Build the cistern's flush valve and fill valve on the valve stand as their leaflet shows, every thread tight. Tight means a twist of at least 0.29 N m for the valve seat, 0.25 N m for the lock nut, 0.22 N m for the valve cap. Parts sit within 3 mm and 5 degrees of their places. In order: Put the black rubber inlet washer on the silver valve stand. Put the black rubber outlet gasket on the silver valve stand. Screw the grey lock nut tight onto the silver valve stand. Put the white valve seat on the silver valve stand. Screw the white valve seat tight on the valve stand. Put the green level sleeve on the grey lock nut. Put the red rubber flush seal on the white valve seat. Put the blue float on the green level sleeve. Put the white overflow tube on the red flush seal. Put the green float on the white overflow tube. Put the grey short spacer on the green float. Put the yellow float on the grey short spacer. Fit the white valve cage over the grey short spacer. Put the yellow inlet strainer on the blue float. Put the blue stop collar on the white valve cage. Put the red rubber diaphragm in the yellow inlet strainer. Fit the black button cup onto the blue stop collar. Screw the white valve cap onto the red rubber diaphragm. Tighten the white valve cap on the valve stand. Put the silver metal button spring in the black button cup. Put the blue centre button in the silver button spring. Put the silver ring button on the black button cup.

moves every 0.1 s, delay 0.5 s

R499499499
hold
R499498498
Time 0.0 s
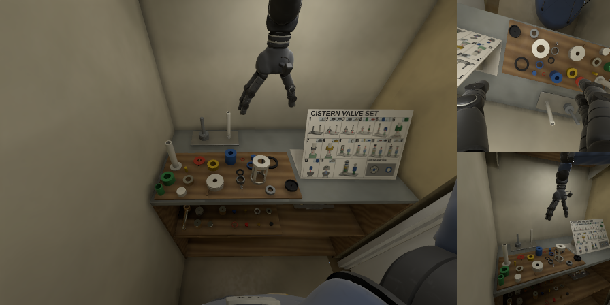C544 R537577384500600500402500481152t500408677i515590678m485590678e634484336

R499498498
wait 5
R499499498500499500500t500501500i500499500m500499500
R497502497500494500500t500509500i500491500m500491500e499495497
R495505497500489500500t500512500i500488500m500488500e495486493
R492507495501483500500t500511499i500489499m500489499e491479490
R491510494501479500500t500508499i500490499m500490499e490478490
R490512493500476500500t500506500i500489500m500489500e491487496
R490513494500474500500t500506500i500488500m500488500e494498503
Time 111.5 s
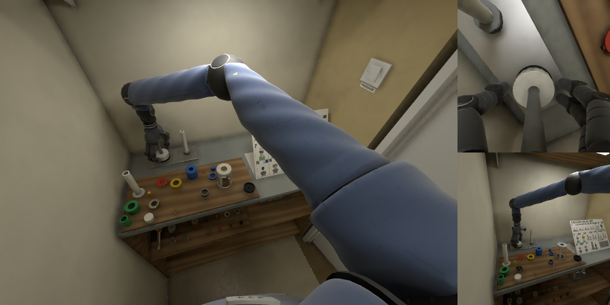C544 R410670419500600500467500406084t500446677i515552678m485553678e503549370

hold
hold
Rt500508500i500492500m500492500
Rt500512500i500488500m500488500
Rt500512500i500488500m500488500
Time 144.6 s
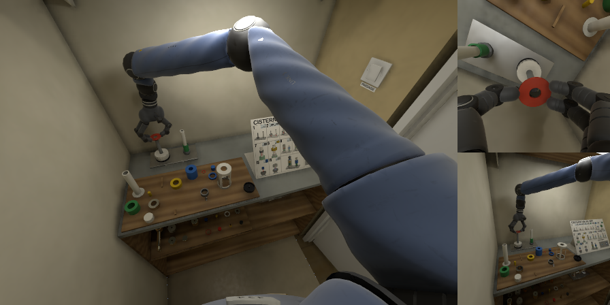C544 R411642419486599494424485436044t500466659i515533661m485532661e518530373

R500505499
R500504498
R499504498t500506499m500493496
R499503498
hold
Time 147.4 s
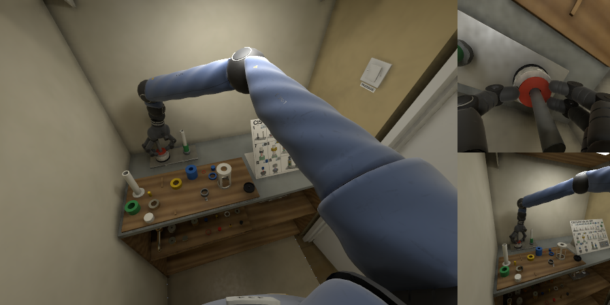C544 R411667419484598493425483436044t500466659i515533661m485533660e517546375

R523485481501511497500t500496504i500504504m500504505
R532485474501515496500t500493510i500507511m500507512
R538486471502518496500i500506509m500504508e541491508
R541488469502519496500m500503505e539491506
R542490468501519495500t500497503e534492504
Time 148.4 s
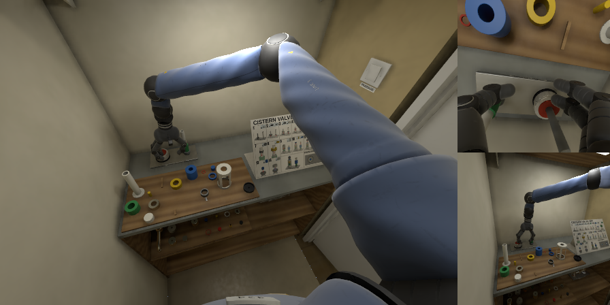C544 R431658404489599502407491465063t500457670i515543671m485542672e539539380

R519503485499509497500
R510502492499505498500
R504501496500502498500
R500500498500501499500
hold
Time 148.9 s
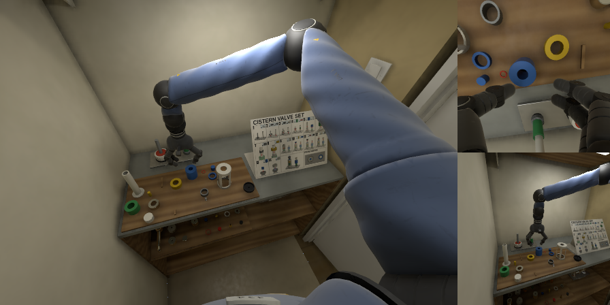C544 R452657389498600507400498497064t500456670i515543672m485543672e553532380

hold
Rt500500501
Rt500493505i500506504m500506503
Rt500478509i500516507m500521507
Rt500467508i500536507m500531507
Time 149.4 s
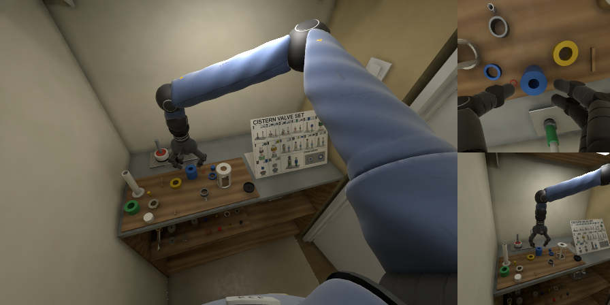C544 R456658386500600507400500504064t500456670i515543672m485543672e556532380

Rt500462501i500537503m500538502
Ri500524500
Ri500514498m500515498
Rt500495499
hold
Rt500499500
R500500498t500505500i500496500m500495500
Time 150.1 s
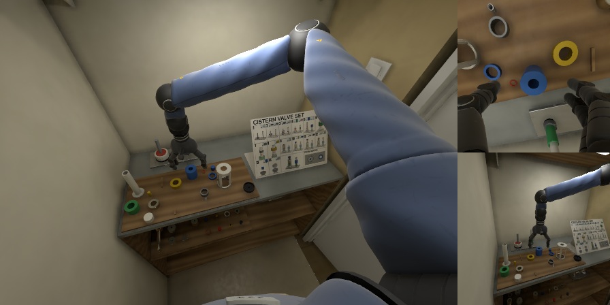C544 R456658386500600506400500504132t500421679i515577680m485575680e556532380

R500504498t500513500i500488500m500488500
R500509499i500488500m500488500
R500512499t500510500i500489500m500489500
R500512498t500507500i500489500m500489500
R499511498t500506500i500489500m500489500
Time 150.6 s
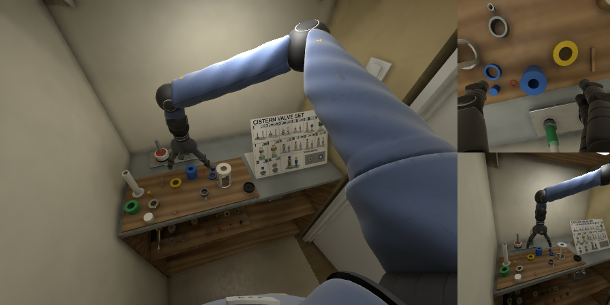C544 R456658386500600506400500504152t500407676i515591678m485590678e556532380

R499511499t500506500i500489500m500489500
R500511499t500506500i500489500m500489500
R500510499t500507500i500489500m500489500e498507501
R499510499t500508500i500489500m500489500e498506501
R499509498t500509500i500489500m500489500e499508501
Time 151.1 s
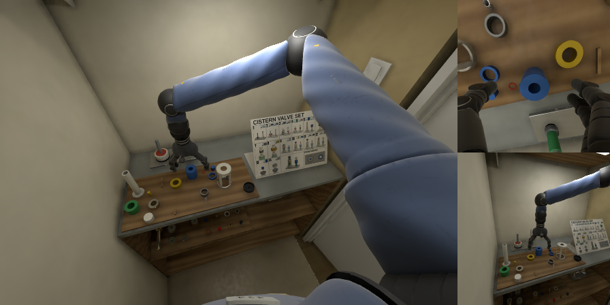C544 R456663386500600506400500504127t500424677i515574679m485573678e555536381

R499506498t500509500i500489500m500488500e498505500
Rt500509500i500495500m500495500e500502500
Rt500509500i500495500m500495500
Rt500509500
Rt500509500
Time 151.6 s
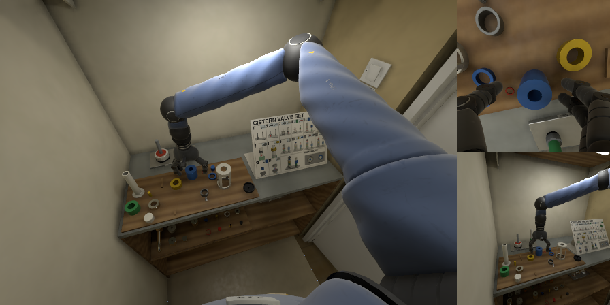C544 R456670386500600506400500504099t500434677i515556678m485556678e554540381

Rt500502499i500496499m500497499
Rt500503500i500496500m500496500
Rt500510500i500488500m500488500
Rt500512500i500488500m500488500
Rt500512500i500495500m500495500
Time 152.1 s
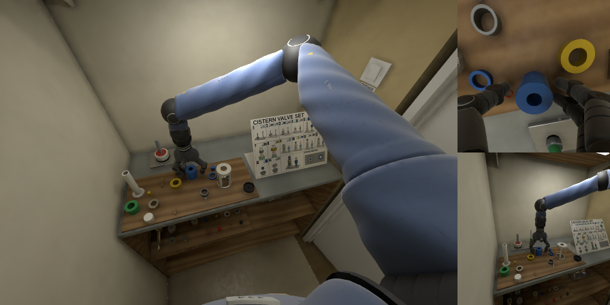C544 R456671386500600506400500504075t500448677i515546678m485545678e554540381

Rt500506500i500495500m500496500
Rt500502499i500497499m500497499
Rt500505498i500493498m500493498
Rt500510497i500491498m500491498
Ri500493499
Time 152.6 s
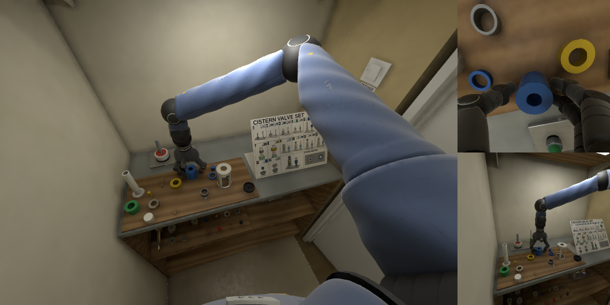C544 R456671386500600506400500504052t500460677i515535678m485535678e554540381

Ri500493499
R500497499500499500500
R500486499500497500500i500492498
R499474500500494500500
R498461501500492500500
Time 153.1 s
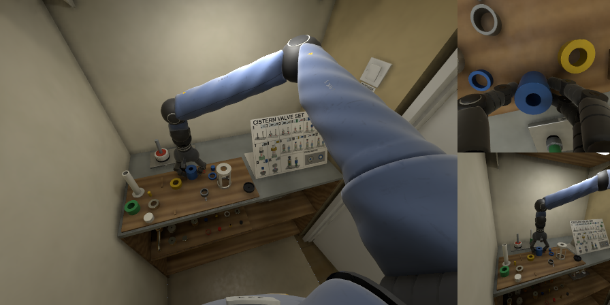C544 R456671386500600506400500504048t500462677i515533678m485533678e554540381

R498455504500490499500e503469495
R497452511500488499500
R495452518500487500500
R493456526500487500500
R490461532500487500500e494476494
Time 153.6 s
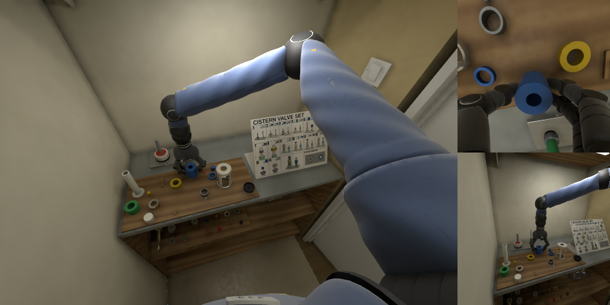C544 R456666386500600506400500499048t500463676i515533678m485533678e555537381

R487466537500487500500
R484469541501488500500
R483475543501488500500
R483481543501488499500e472493496
R485486539501489500500e472494496
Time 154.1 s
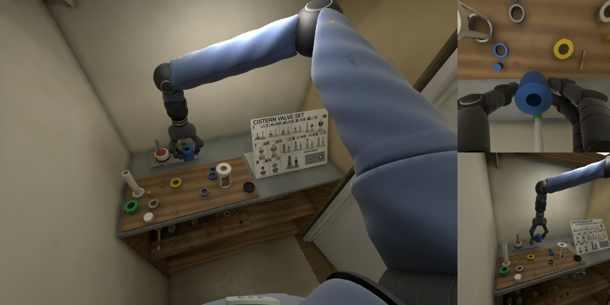C544 R454642394498600506403500478047t500463676i515533678m485533678e557521378

R487490532501491500500e477499497
R491494521501494500500e484503499
R495498511
R497499504501499500500
hold
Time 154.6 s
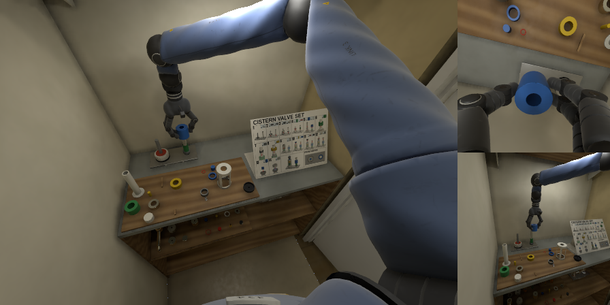C544 R447628417497600505410500456047t500463676i515533678m485533678e548513375

hold
R499499498501500500500
hold
hold
R499500499499500501500
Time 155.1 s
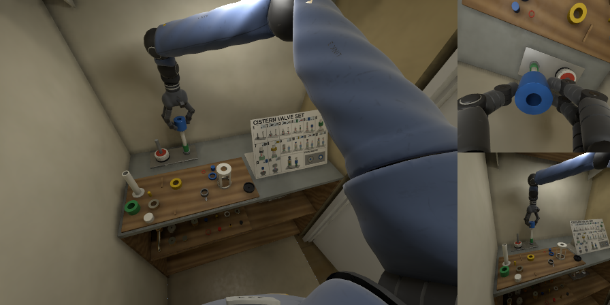C544 R443626427497600505415500447047t500463676i515533678m485533678e541512374

R498502499
R499503498499500500500
R499503498
R499504498
R499504499
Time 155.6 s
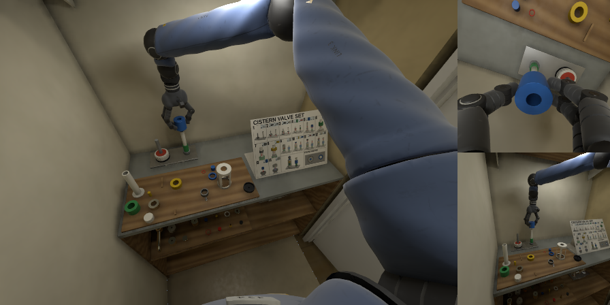C544 R443626427497600506415500447047t500463676i515533678m485533678e541512374

R499504499
R500504499
R500504498
R499504498
R499504498
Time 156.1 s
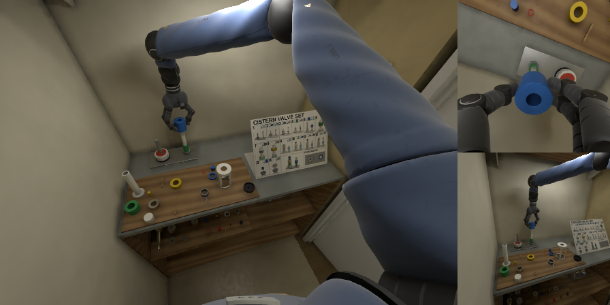C544 R443628427496600504415499447047t500463676i515533678m485533678e541514374

R499504499
hold
hold
hold
R499507498
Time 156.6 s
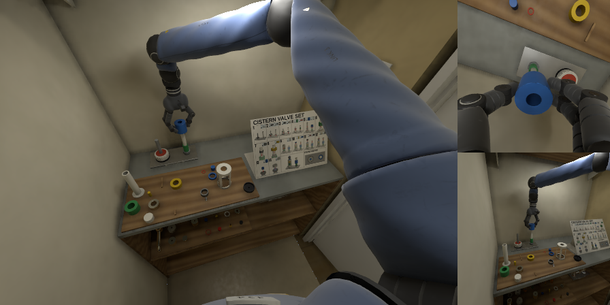C544 R443631427496600504415499447047t500463676i515533678m485533678e540516375

R499517498
R499526499
R500529499e496519504
R500530498e496520504
R500528498e497518503
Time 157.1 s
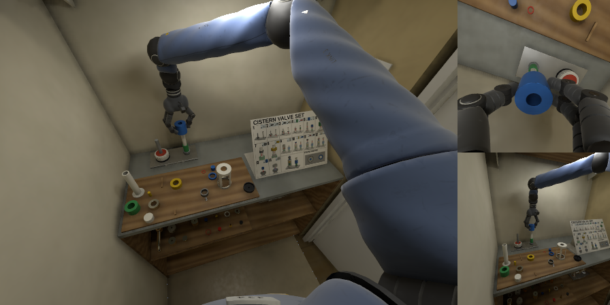C544 R443632427496600504415499447047t500463676i515533678m485533678e540516375

R500523498e497518503
R500516498e498516503
R500508498e498511502
Re498506501
hold
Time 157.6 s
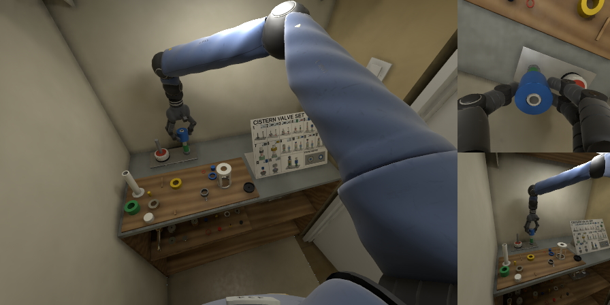C544 R443645427496600504415499447047t500463676i515533678m485533678e539524377

hold
Rt500507499i500494499m500494499
Rt500502500i500498500m500498500
Rt500499500i500501500m500501500
Rt500498500i500502500m500502500
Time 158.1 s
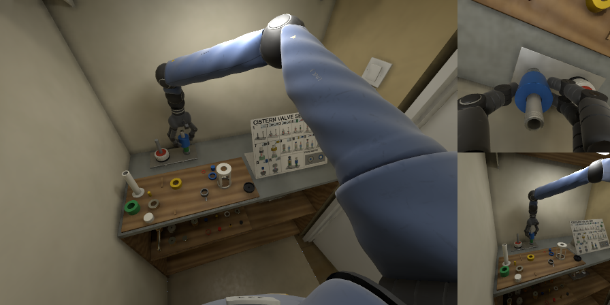C544 R443653427496600504415499447047t500463676i515533678m485533678e539529378

Rt500497500i500503500m500503500
Rt500496500i500504500m500504500
R499499499t500495500i500508500m500507500
Rt500497500
Rt500499500
Rm500502500
R500496499
R500486499500498500500
R499474498500496500500
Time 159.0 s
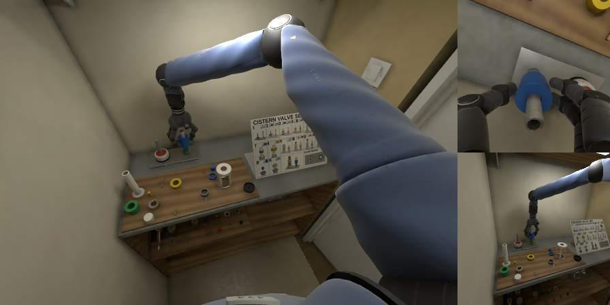C544 R443654427496600504415499447058t500457677i515538678m485538678e539529378

R498461498500495500500e499478495
R497453497500494500500e498472493
R495452494500492500500e497471492
R492459488500491500500
R485471477500491499500
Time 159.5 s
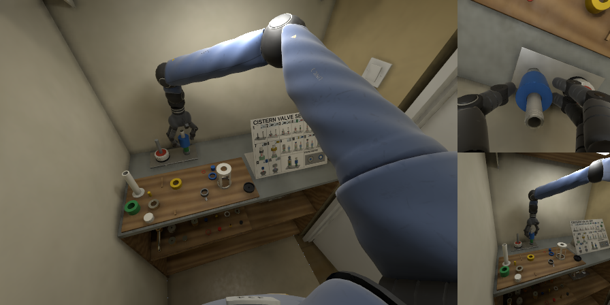C544 R443652427496600504416499446064t500456677i515542678m485542678e539528378

R478482466500491499500
R472491459500491500500
R469496454500491500500
R469498452500491500500e478495494
R468499452500490500500
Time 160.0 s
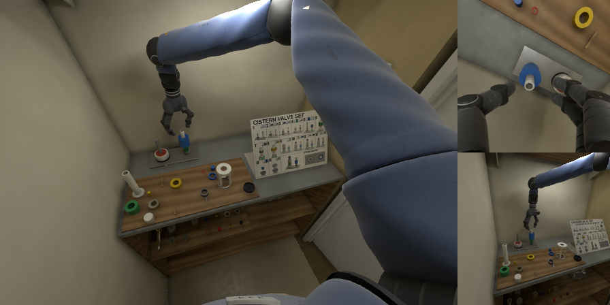C544 R441630425495600504423499436064t500456677i515542678m485542678e541513374

R469500452500490500500
R469503453500491500500
R468506453500491500500
R467508454500490500500
R468510455500490500500e469505492
